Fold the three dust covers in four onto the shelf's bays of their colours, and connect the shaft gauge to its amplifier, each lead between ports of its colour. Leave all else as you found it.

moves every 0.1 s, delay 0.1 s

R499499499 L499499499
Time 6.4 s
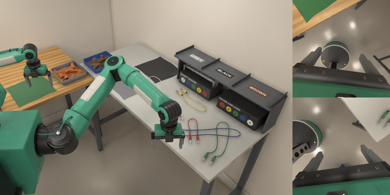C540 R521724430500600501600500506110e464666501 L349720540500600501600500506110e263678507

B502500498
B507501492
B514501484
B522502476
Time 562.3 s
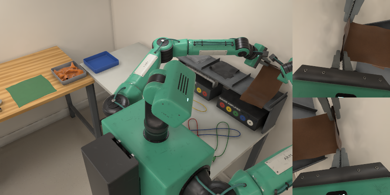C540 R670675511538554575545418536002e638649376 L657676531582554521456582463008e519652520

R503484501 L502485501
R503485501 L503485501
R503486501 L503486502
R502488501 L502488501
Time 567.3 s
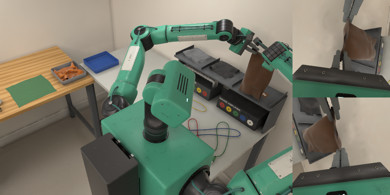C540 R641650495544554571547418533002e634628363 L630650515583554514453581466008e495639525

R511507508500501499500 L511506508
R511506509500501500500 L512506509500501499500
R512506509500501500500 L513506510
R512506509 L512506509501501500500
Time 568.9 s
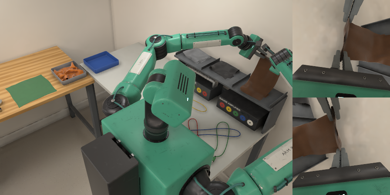C540 R661665511546554571548418531002e635640378 L650666531583554513452582468008e512650523

hold
R499500499
L499499498
hold
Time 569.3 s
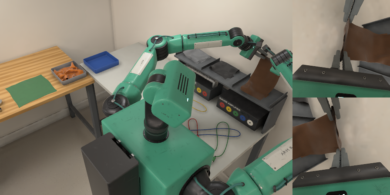C540 R662666512546554571548418531002e635641379 L651667533583554513452582468008e513650522

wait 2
R497496497 L497497496
R493492494e499495499 L493493494
R488487490e499490495 L488487490
R485483486 L483482487
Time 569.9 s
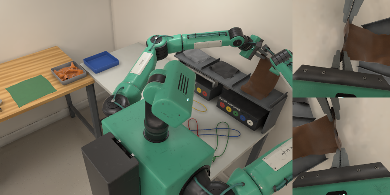C540 R661665511546554571548418531002e634640378 L650667532583554513452582468008e512650523

R482480485499499500500 L481480484
R481480485 L481481484500499500500
R482480485 L482481484
R481481484 L482482484
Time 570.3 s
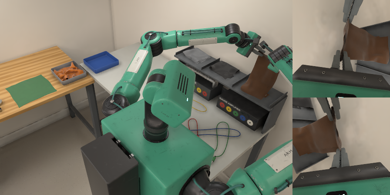C540 R654658505546554571547418532002e635635373 L643659526583554514453582468008e505645524

R481483483500499500500 L481483484e488490501
R480486483 L479486482500499500500e487490501
R480490483500499500500e500491488 L479490481e487492500
R479494482500499500500e500493487 L479494481
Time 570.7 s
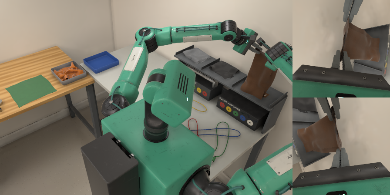C540 R646651499545554571547418532002e635630367 L635653519583554514453582467008e499641525

R480497482e501495487 L479497482500499500500
R481500483500499501500e502497489 L480499482
R482503484 L482504483
R483508485 L484508485
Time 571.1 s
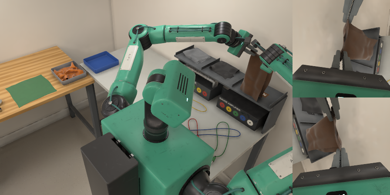C540 R638650491544554572547418533002e635627361 L627651512583553516454582466008e492638526

R485511487 L485511486
R487513489 L487512488
R490514491 L491514491
R494516494 L494516494
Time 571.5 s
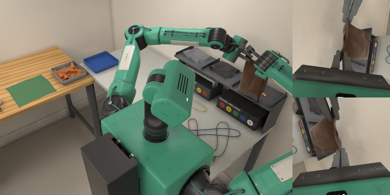C540 R632655486544554572547418533002e636627357 L621656506583553516454582466008e488639527

R497516497 L496516496
R499515498 L498515498
R499512498e501504502 L499511498
R499508498 L499507498
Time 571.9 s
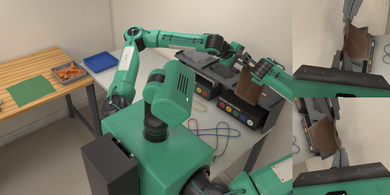C540 R630662485544554572547418533002e637630357 L619663505583553515454582466008e486642528

L499503498
hold
R499499499
hold
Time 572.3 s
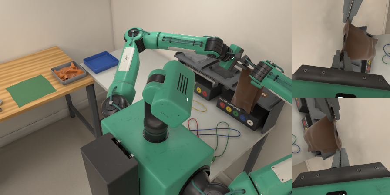C540 R630664485544554572547418533002e637630357 L619665505583554515453582466008e487644529

hold
hold
hold
R501499501 L501499501e503496498
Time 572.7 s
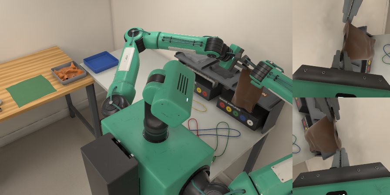C540 R630664485544554572547418533002e637630357 L619665505583554515453582466008e487644529

R504500503 L504499503e505497498
R509500506 L509500507
R513500509 L512501509
R514501511500501499500 L514501512
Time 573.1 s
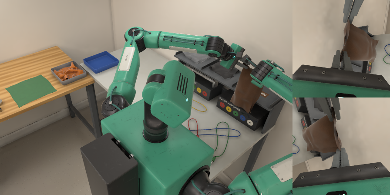C540 R632664486544554572547418533002e638631358 L621665507583554515453582466008e488643528

R515500512 L515500512500501500500
R514500512 L515500512
R514500512 L515500512500501500500
R515500511500501500500e498503512 L515500512
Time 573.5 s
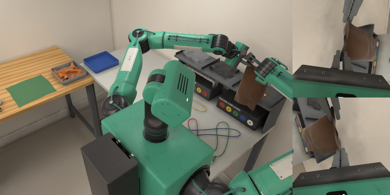C540 R639665492545554571547418533002e637633362 L628666512583554514453582467008e492644528

R515500512 L515500512
R514499512501501500500 L515499512
R515500511 L515500513500501500500e514504497
R515500511500501500500 L515500512e515503496
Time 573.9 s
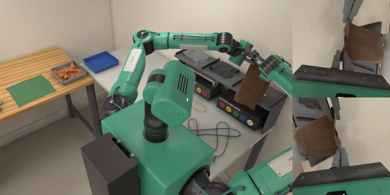C540 R645665498545554571548418532002e637634366 L634666518583554514452582467008e497646527

R515500512 L515499512e516504496
R515500512 L515499512500501499500e516505496
R515500511 L515500512
R515501511 L515501513
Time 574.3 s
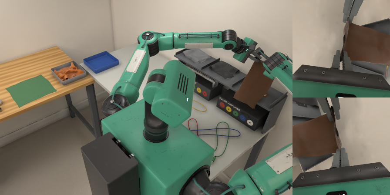C540 R652665504546554570548418532002e636636371 L641666524583554512452581467008e503647525

R515500511 L516500512
R514500511 L515500511
R513500510 L514501509
R510500507e496504512 L510500507
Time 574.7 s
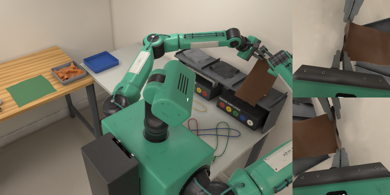C540 R658666509546555570548418532002e635639376 L648667530583554512452581468008e509649524

R506500504 L506499504
R503498501 L502499502
hold
hold
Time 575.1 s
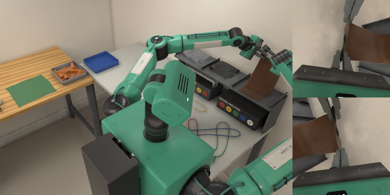C540 R662666512546554570548418532002e634640379 L651668532583554512452582468008e513651522

hold
hold
hold
R500502500 L499501499
R501504501 L500503500500499500500
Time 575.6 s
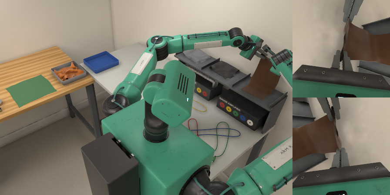C540 R662666512546554570548418532002e634640379 L651668533583554512452582468008e513651522

R503508503500499500500 L502508503500498500500
R505511504500497500500 L504511504500497500500
R506514505500497500500 L504514504500497500500
R506515506501497500500 L504514504500496500500e508504497
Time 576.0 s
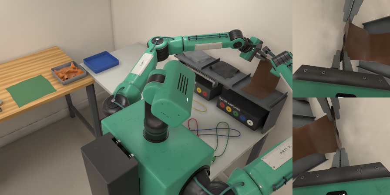C540 R663670514544555571547418533002e634643380 L652671534583554514453581466008e514652522

R504515506501496500500 L502514503501496500500e507502497
R503515504501496499500 L500514502501496500500
R502515502500496499500 L498516501500496500500
R500517501500495500500 L496516500500495500500
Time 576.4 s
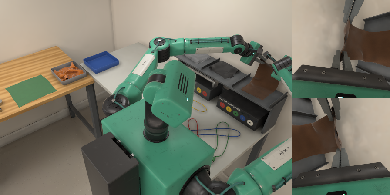C540 R666676517541554574545418535002e635648382 L654678536582554519455582464008e515653522

R497515499500495500500 L494516497500495500500
R494514496500496500500 L492514494500496500500
R491511494500497500500 L489511491500497500500
R489510492500498500500e503503495 L487509490501498500500
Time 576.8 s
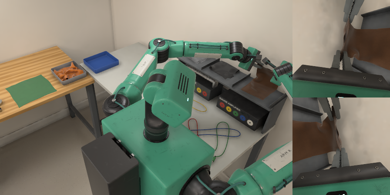C540 R665683517536554576543418538002e637652381 L652685535581554524457582461008e514654523

R488509490500498500500e503500493 L487509490501498500500
R488508490500498500500e504503493 L487509490500498500500
R488509490501498500500e505506493 L487509489500498500500
R488510491501498499500 L488509489501498499500
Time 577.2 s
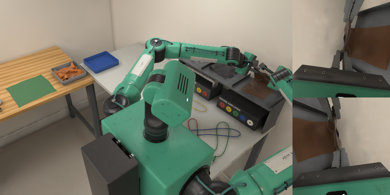C540 R661688514534554577541418539002e639653377 L647689531580553527459582460008e510655525

R488510491501498499500 L488509489
R489510490501498499500 L488509489501499499500
R489510490501499499500 L488509490501498499500
R489510490501499499500 L489510490501499499500e497505502
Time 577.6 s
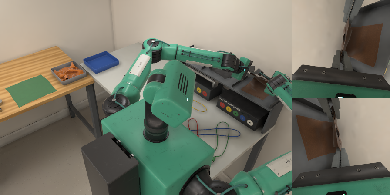C540 R656692510532552579539417539002e641655373 L642693527580552529461583460008e506657527

R490511491501499499500 L489512491501499499500
R490512492501500498500 L490512491502500499500
R490513492501500498500 L490513491502500499500
R490514492501500498500 L490513491501500498500
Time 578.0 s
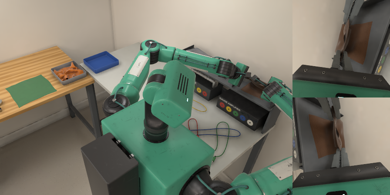C540 R652697506533550580537415538002e643658369 L638698524581550531462584461008e503660528

R491513492501500499500 L491512492501500498500
R491512492501500499500 L491511493
R493508494501500499500 L493508494501500499500
R495506495501500499500 L495506495501500499500
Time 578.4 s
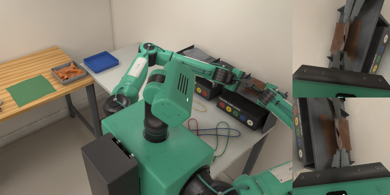C540 R648703504533548581536414536002e644663367 L634704521582548532464586463008e501664530

hold
hold
hold
hold
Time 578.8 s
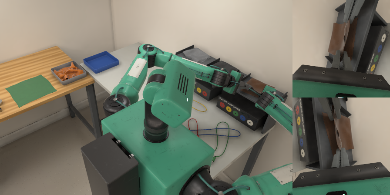C540 R647705503534547581535413536002e645665366 L633706520582547533465586464008e500666530

hold
hold
L500499500
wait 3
L498499498
R498500498500499500500 L497499497500499500500
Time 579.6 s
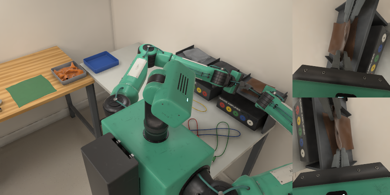C540 R647705503534547581535413536002e645665366 L633706520582547533465586464008e500666530

R497500497500498500500 L496499496500498500500
R497500496500498500500 L496499495500497500500
R497499496500498500500 L497500495
L497500496
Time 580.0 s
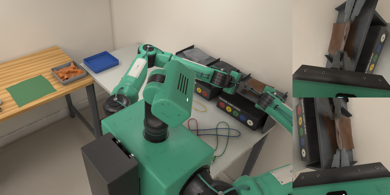C540 R647705502532547582534413536002e645665365 L632706519581547534466586463008e500666530

R499499498
hold
hold
hold
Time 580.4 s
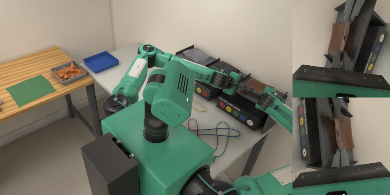C540 R646705501531547582534413537002e645665364 L631706518581547535466586462008e500666530

R499497499500500500517 L499498498501499500511
R498496498 L499496498
L499496498500500500500
hold
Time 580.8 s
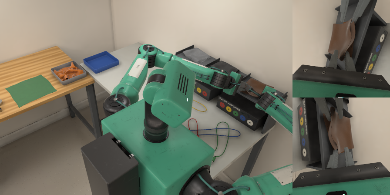C540 R646704501531547582534413537019e645664364 L631705518581547536466586463019e501666530

hold
hold
hold
R497498497 L497498497
R495497495e500497499 L495497495
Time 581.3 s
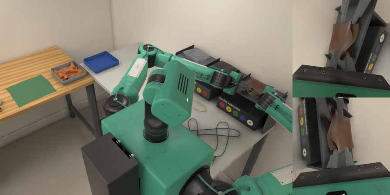C540 R646704501531547582534413537019e645664364 L631705518581547536466586462019e500666530

R492495491e501497495 L491495491
R488494488500500500503e502498492 L488494488500500500503
R487493487e501497494 L487493487
R486492487500500500505e501495493 L488491487500501500504
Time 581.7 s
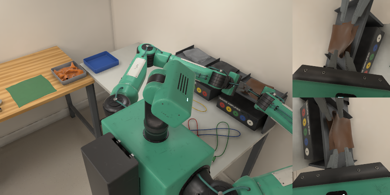C540 R643703498531547582534413537020e646663362 L628704515581547535466586462022e499665530

R487491487500501501500 L488490487
R487489488499501501504 L488489488499501501503
R488489488498501501500 L489490489498502502500e495490500
R489489489499502501500 L490489490e495489500
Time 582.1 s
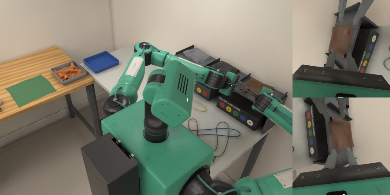C540 R638699493532548582535414537029e646661358 L623700510581548534465586462029e496663531

R491491492499502501500 L492491492499501501500
R494494495 L495495494500501501500
R497497497 L498497498
hold
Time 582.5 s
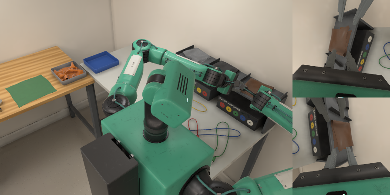C540 R635696489533550580537415537029e646658357 L620697506581550532463585462029e494660531

hold
hold
R495499497499500502500 L493498498498500501500
R490500494498501504500 L487496496495500503500
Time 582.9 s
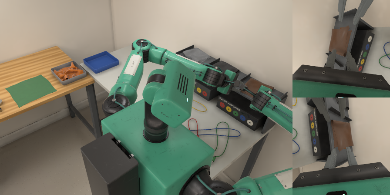C540 R634696489533550580537415538029e646658357 L620697506581550532463584462029e493659531

R483499491496502508500 L477493495491500506500
R477499488494503510500 L469491493489501509500
R473498486493503512500 L463490492487501511500
R472499486493503513500e497489504 L461491492486501511500
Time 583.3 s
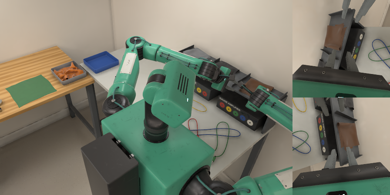C540 R627696485529559575548423542029e646655357 L610694504575561524455575451029e486656532

R474502489493503513500 L461494493486501511500
R475506492493502513500 L460498494487503510500
R477512498494501514500 L457504497487505510500
R480515503494500514500 L455509499488507509500e460507500
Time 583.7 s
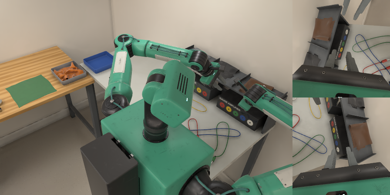C540 R616698481519571568563438547029e645652358 L593693502566575508443556440029e473654533

R481518506495500514500 L454512501488508508500
R482519506496500514500 L454512501489508508500
R481520506496500514500 L453513501489508508500
R482519507496499514500e498515515 L454513500489508508500
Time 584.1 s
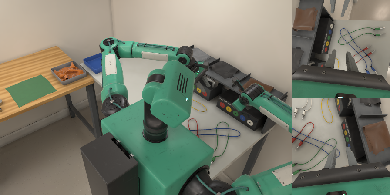C540 R609706484504578562574456551029e645657363 L574698503556582489431539438029e455658532

R482519507495499514500 L453513501488508508500
R482519506495500515500 L453513501488509509500
R482518506496500515500 L452513501488509509500
R482518506496500514500 L454512501489508508500
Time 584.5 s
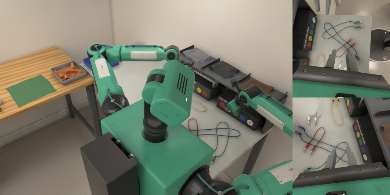C540 R601715487487582556581477554029e644664369 L554703504544584468421520442029e439665529

R482518506496500513500 L455512501489508508500
R484516505496500513500 L458511501490507507500
R488512504497500510500 L467508501493506506500
R492507502499500506500 L479505500495504504500
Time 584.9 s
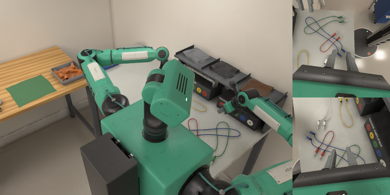C540 R594722490471581551584496555029e643673373 L536708504532582452414503449029e427670524

R496503500500500503500 L490502499
R499501498
L499499499
hold
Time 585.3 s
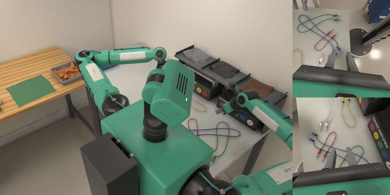C540 R592724491468580550584500555029e642676374 L532710505529581448413500451029e424671523

hold
hold
R500499499
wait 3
B500503500
B502511500
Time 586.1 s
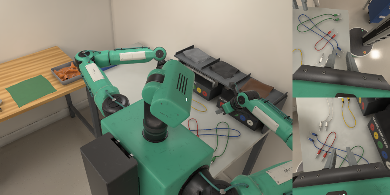C540 R592724491468580550584499555029e642676375 L532710505529581448413500451029e424671523

R500499499 B503523501
B505535502
R497500503499500500500 B506545502
B507555502
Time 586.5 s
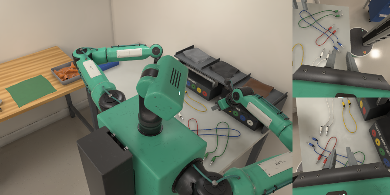C540 R587723500467580550583500555029e638676382 L526709514529581449413499451029e419671530

B508560502
B508564502
B508565503
B508564503
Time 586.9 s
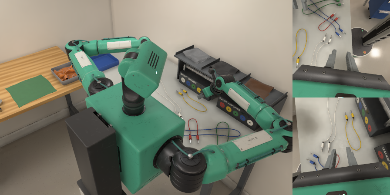C540 R572724523467580549583500556029e625676405 L511710537529581449413499450029e405671551

B508561502
B507553502
B506546502
B505534502
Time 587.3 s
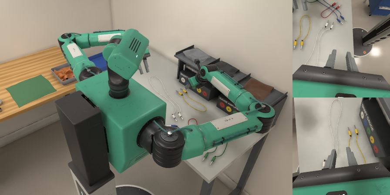C540 R558724545467581549583500556029e611676427 L497710558530581449414500449029e390671572

B503523501
hold
hold
hold
